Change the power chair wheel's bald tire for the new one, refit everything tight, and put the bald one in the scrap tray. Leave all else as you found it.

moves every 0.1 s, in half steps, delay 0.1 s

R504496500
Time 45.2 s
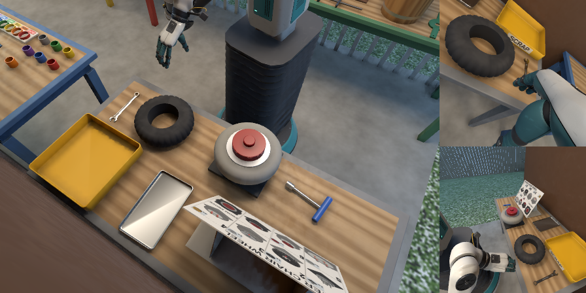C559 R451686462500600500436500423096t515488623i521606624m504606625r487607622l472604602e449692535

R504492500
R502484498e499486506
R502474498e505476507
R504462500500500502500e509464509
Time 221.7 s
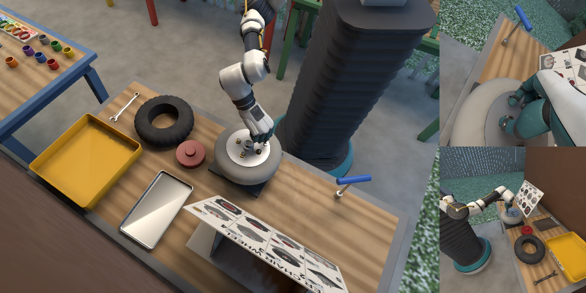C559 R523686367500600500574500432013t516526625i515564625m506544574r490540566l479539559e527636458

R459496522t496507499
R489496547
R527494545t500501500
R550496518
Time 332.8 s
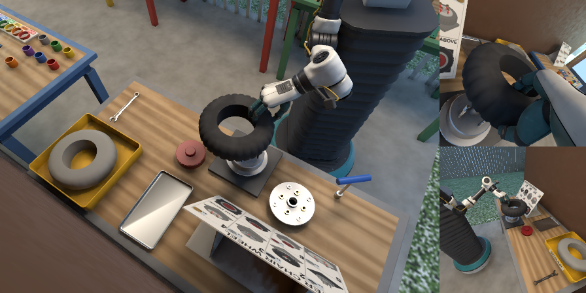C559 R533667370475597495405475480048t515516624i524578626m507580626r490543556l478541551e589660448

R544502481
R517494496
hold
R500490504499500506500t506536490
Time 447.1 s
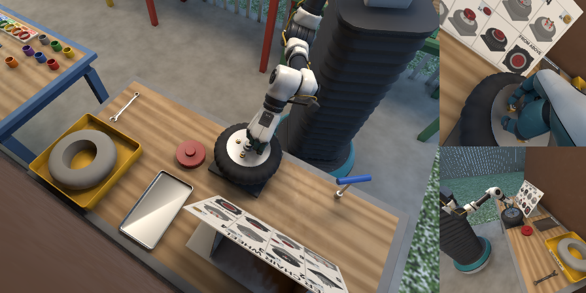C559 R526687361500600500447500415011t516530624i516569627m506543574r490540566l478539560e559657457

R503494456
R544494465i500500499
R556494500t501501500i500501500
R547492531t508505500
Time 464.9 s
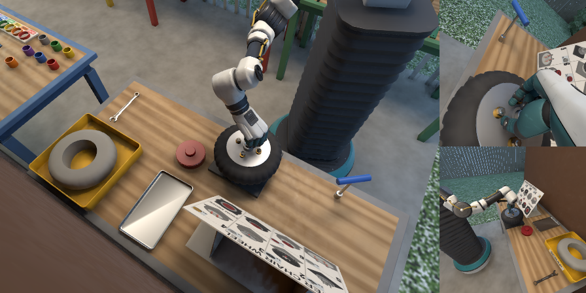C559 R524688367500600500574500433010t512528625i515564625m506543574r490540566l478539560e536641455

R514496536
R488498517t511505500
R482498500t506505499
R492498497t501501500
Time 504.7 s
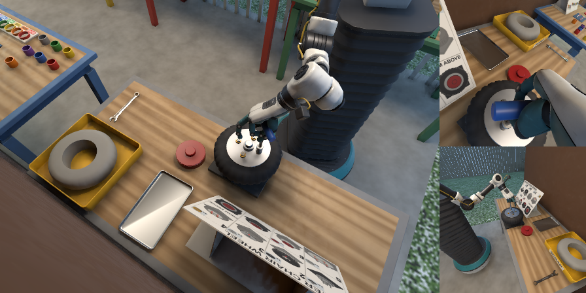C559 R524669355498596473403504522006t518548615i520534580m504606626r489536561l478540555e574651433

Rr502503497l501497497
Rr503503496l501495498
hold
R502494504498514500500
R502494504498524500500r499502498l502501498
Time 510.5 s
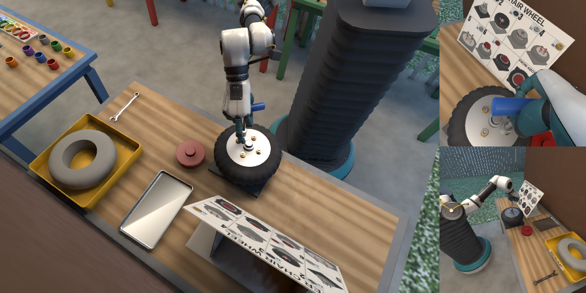C559 R516661365528596503493505400005t519551614i520537580m504606626r490536559l477537556e524630463

R491496513500440500500t502519489l502499496
R495498509500462500500r501503497l501500495
R502500504
R502500504
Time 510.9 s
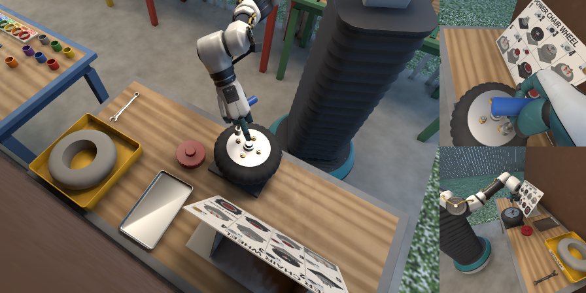C559 R514661368526596512527504404005t519551615i520537580m504606626r491536559l477537554e524628457

Rt503519489l503500502
R502496502l503500504
Rl503500505
hold
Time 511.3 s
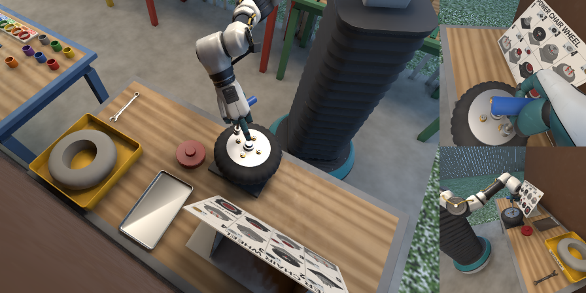C559 R514661368526596511527504404005t519551615i520537580m504606626r491536559l477537557e524629457

Rt502519489l503500499
Rl502500495
R502496500
hold
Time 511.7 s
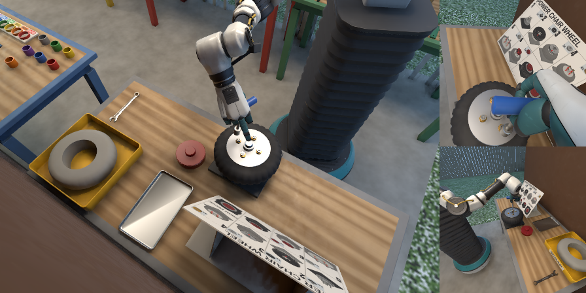C559 R514661368526596511527504404005t519551615i520537580m504606626r491536558l478538556e524629457

Rt503519489
hold
Rl501499497
R504502500496496496500t502519488l501499496
R504514496487488489500
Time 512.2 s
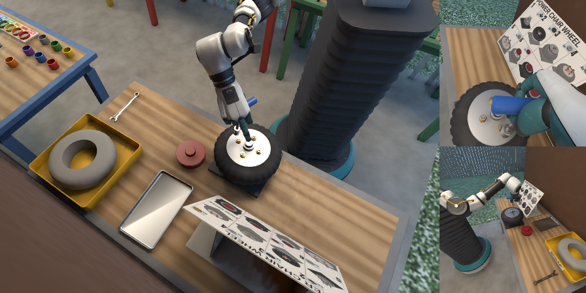C559 R514662367528596510530502404005t519551615i520537580m504606626r491536558l476537554e524629457

R504516496485488488500
R504506498491494495500
hold
hold
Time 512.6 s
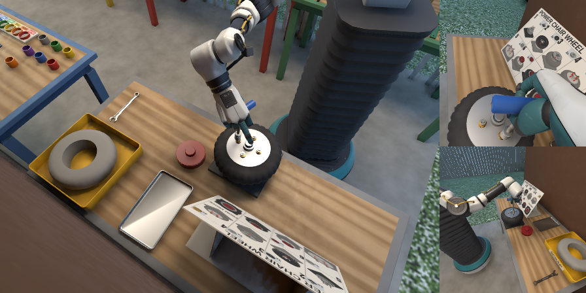C559 R514664366531595506534494406005t519551615i520537580m504606626r491536558l476537553e524629457

hold
R504500502498498498500
R504502504496498496500
R504502504
R504500504
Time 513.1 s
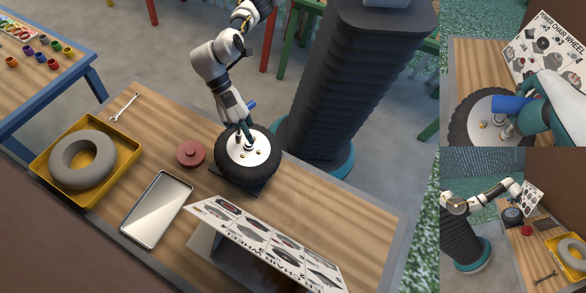C559 R515665367533594504534492406005t519551615i520537580m504606626r491536558l476537553e524629458

R504500502
hold
hold
hold
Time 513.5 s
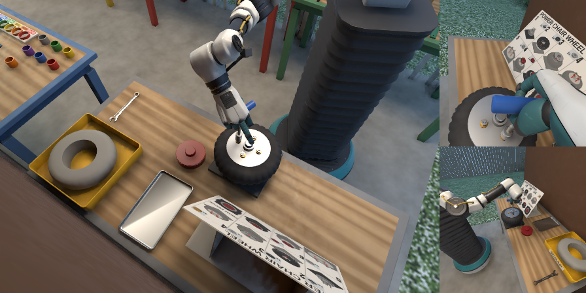C559 R515666367533594504534492406005t519551615i520537580m504606626r491536558l476537553e524629458

hold
R502496500
R502498500
R502500502500502500500
R502502502
R502504502500504500500
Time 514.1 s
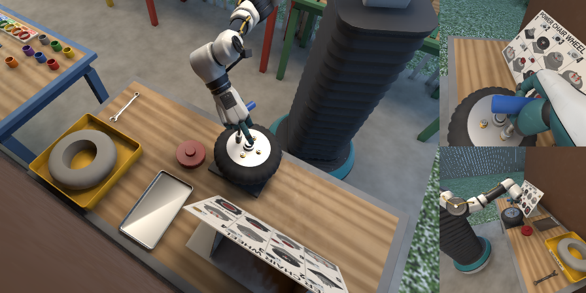C559 R515667367533594504534492406005t519551615i520537580m504606626r491536558l476537553e524629458

R502504502500506500500
R502504502500506500500
hold
hold
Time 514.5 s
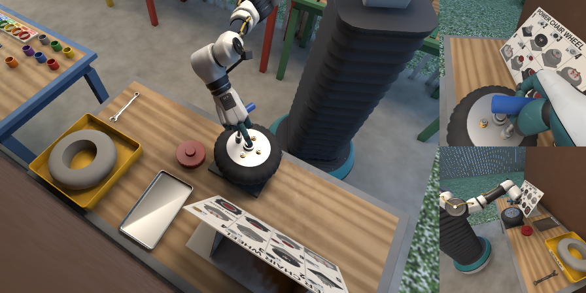C559 R514668367534594503530492405005t519551615i520537580m504606626r491536558l476537553e524630459

R502498498500518500500
R502500496500534500500
R500500498500540500500
R500500498500540500500
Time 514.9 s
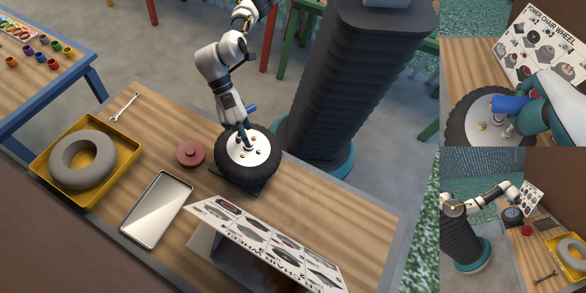C559 R514668366533594498515492401005t519551615i520537580m504606626r491536558l476537553e523630466

R500500498500538500500
R498500498500538500500
R498500498500538500500
R498500498500538500500
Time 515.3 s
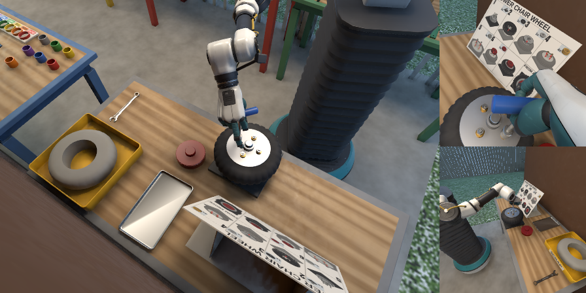C559 R513668365531594488487492401005t519551615i520537580m504606626r491536558l476537553e523631472

R500498498500538500500
R500498498500538500500
R498498498500538500500t503517490l502502504
R498496500500538500500t504517489l503502505
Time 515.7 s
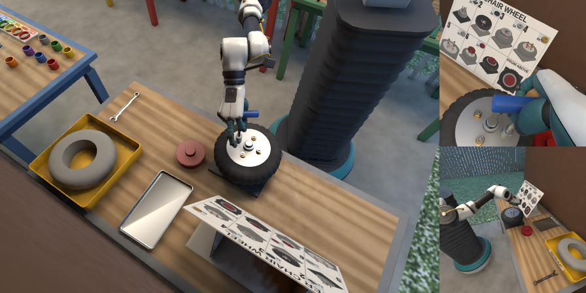C559 R513668364527594480460492409002t519554614i520537579m504606626r491538557l478537552e526635475

R498496500500538502500t504518489l503502505
R498496500500538502500l503501503
R498496500500538500500l501500500
R498496500500538500500t502517489l501499497
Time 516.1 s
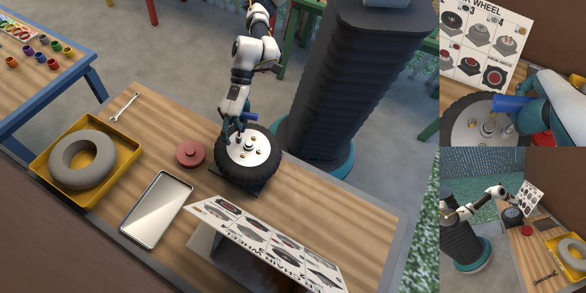C559 R511668363521594473436492424001t520555614i519536578m504606626r491538557l479539558e532642473

R498498502502538502500l501499495
R498496502502536502500t501517489l500499495
R498496504502536500500t501517489l500499495
R498496502502538500500t502519487l499499496
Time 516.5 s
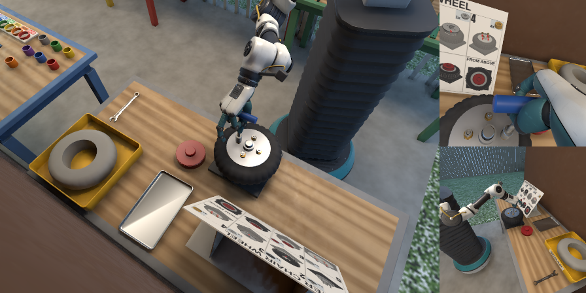C559 R510668363511594468416492446000t520555614i519536577m504606626r491539557l478538553e541649468

R496498502502540500500t502518488l500499498
R496498502502540502500t501519487l501499500
R498498504500540502500l503500503
R498498504500542500500
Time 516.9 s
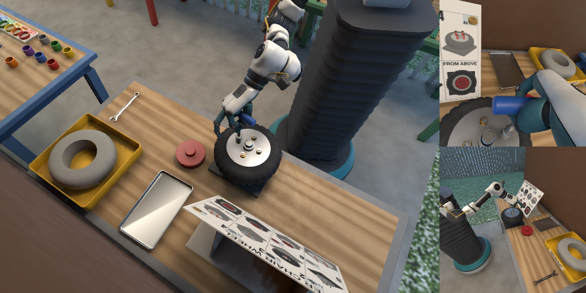C559 R509668363503594467406492468001t520554614i519536577m504606626r491538557l477537553e550653461

R498498504500542500500
R498498502500540500500t502520487l501501499
R498498504500542500500t502521486l501501497
R498498504500542500500l501501496
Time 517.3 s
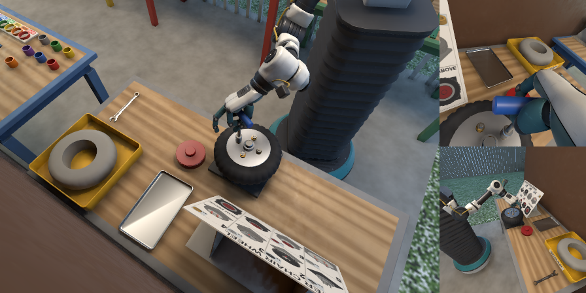C559 R507668364495594468400492494003t520552615i519535577m504606626r491537558l477538556e557655452

R500498504498544502500t501523485l501501495
R501496506498544502500t500524484l502499496
R501496506498544500500l503498497
R500496504498542500500
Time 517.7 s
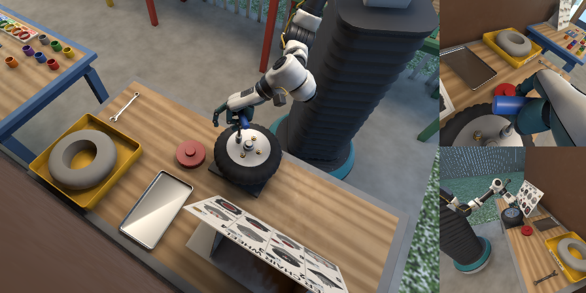C559 R506668365486595471403492521003t519552615i520535577m504606626r491537558l476539553e563654444

R502496504498530502500
hold
hold
R502494504498522500500t503524484i499498500l503500501
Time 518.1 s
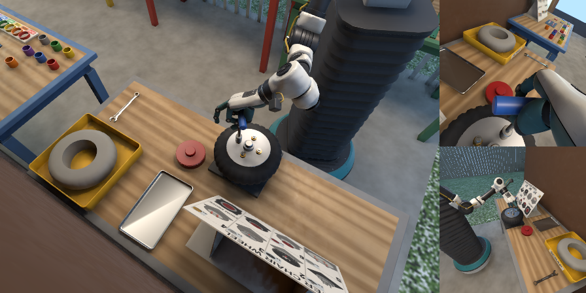C559 R506668365482595473406491533004t519551616i520535577m504606626r491537558l476537554e564653442

R499494506498534500500t502524484
R499494506498540502500
R501494506496544502500t501524484l503499499
R501494506496542502500t500525484l503499497
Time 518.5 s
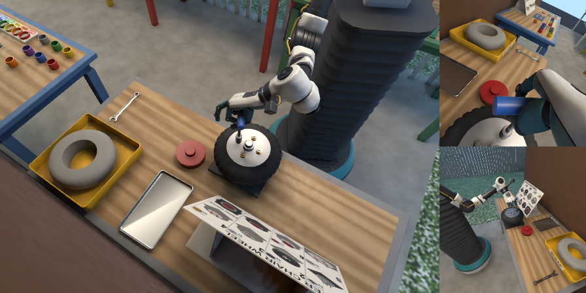C559 R505668366477595477413492549004t519551615i520535577m504606626r490537558l476538556e566650435

R501494506498540502500l502499496
R502494504496532502500
R502494502496522502500t503525484l503501498
Rl503501498
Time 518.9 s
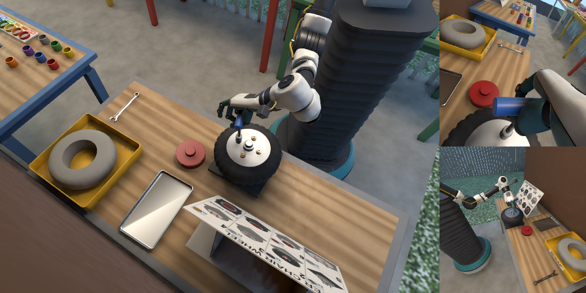C559 R505668367474594481424492564004t518551616i519535578m504606626r490537558l476537555e566648431

Rl504501497
R502494502496514502500t502525484l504500496
R504496504496524502500l504499496
R503496506498534502500l503497497
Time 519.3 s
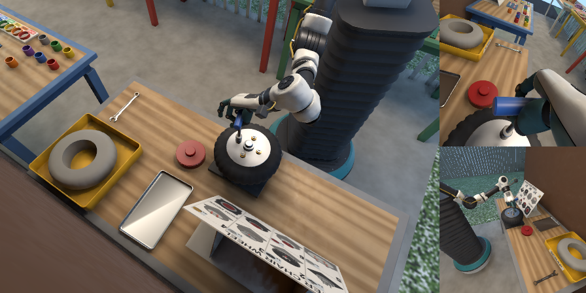C559 R505668367473594482427492568004t518551616i519535578m504606626r490537558l477538554e566647430

R504496504498530502500
hold
R504496502496514502500
hold
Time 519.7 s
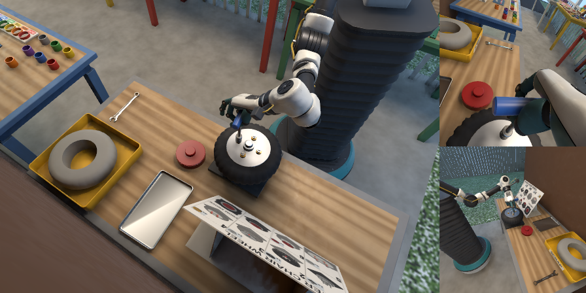C559 R505668367471595484432492573004t518551616i520535578m504606626r490537558l477536555e566645428

hold
R502494504498528504500
R503494508498542504500
R503494508496548502500
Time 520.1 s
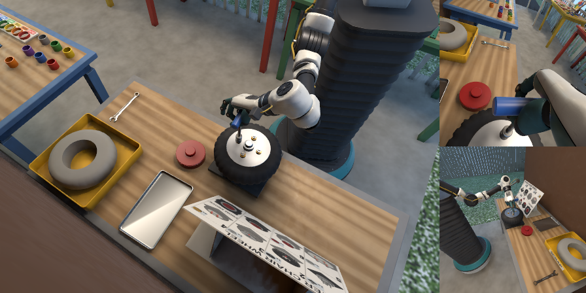C559 R505668368469594487441491580004t518551616i520535578m504606626r490537558l477536555e566643425

R503496506496546502500
R504496504498534504500t504525485l502502499
Rt504525484l501503498
hold
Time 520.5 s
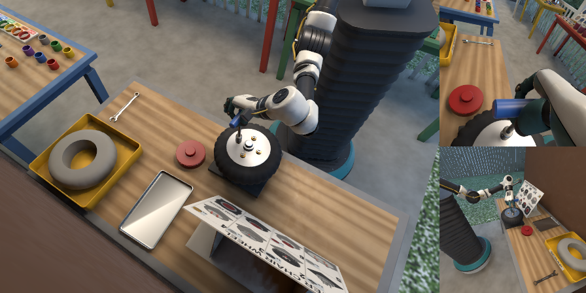C559 R505668368468594491451492587005t518550616i519535578m504606626r490537559l476538555e566640422

Rl501501496
R504498502498518502500l502498497
R504496504498510502500l504497498
R504496502498502504500
R504496500498496504500
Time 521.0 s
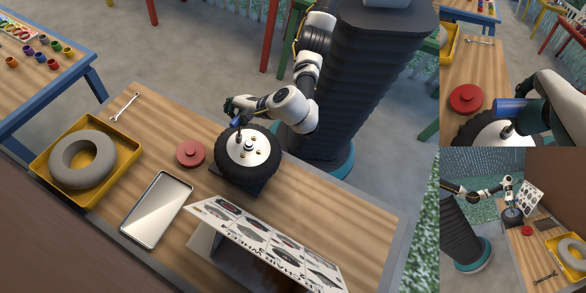C559 R505668368469594490448492585004t519551615i520536578m504606626r490537558l476538555e566641423

R504496500498492502500t504524485l503500499
R502496500498494502500t503523485
R502494500t502522486
R502490500t501522486l503500498
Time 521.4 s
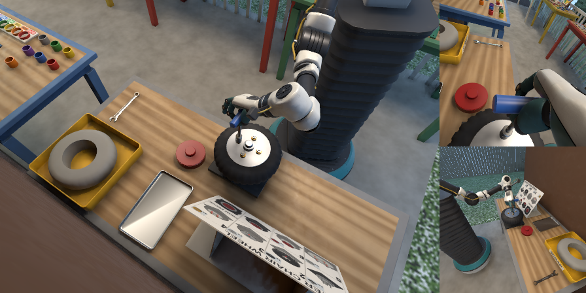C559 R505668368469594487442492581003t520553615i520537579m504606626r491537558l476537555e566643425

R502486500t500522486l503500497
R502480500t500522485
R502476500498498502500
R502474498498478502500
